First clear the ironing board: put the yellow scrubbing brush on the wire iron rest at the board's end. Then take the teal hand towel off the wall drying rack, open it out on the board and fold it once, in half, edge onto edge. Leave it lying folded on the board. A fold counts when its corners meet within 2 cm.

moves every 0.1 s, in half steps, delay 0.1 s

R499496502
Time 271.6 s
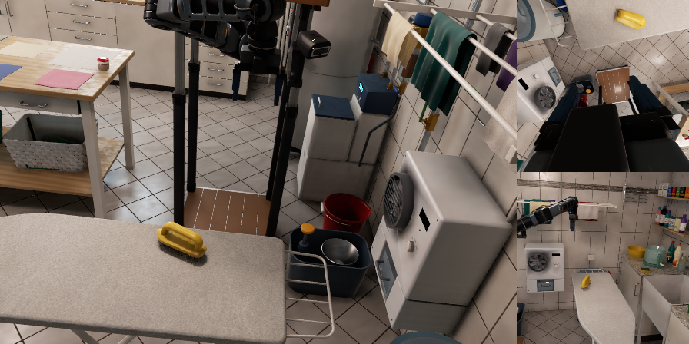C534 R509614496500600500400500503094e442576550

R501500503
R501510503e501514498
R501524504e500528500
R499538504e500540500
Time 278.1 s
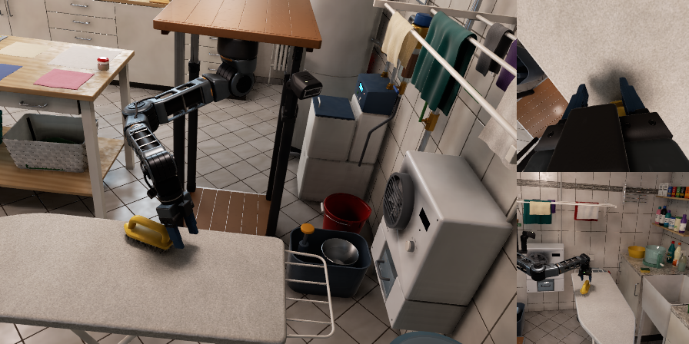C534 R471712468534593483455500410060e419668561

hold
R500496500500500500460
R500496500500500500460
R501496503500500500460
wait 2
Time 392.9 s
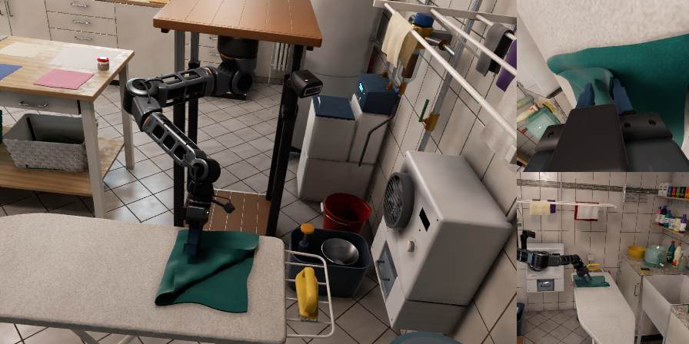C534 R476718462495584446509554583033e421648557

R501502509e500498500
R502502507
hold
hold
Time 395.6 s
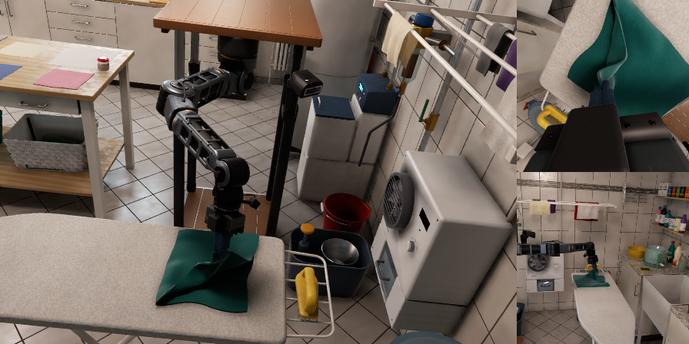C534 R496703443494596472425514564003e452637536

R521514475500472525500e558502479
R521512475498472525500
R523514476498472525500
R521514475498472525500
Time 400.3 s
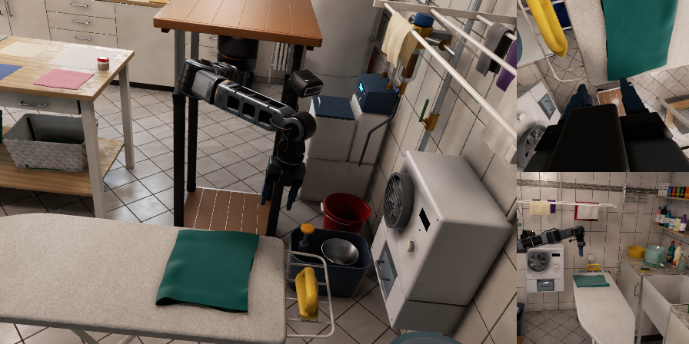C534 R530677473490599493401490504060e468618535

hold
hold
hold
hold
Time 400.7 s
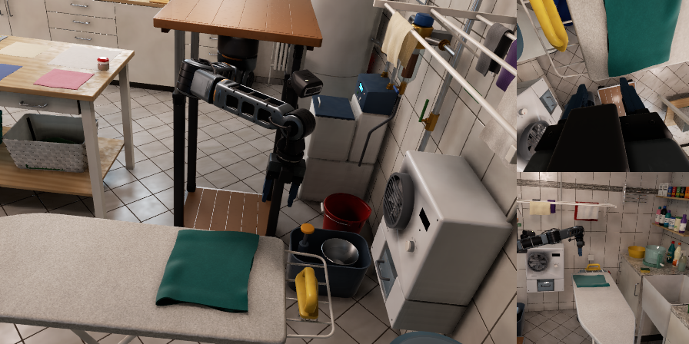C534 R530676474491599494400491504060e467618535

hold
hold
hold
hold
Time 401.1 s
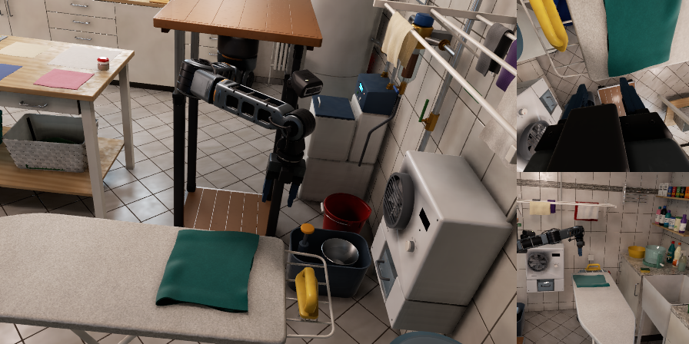C534 R530677474491599495400491504060e467618535

hold
hold
hold
hold
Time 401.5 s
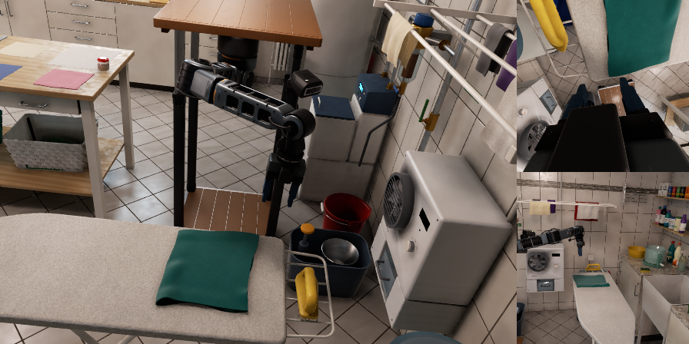C534 R530677474491599495400491504060e467618535

done
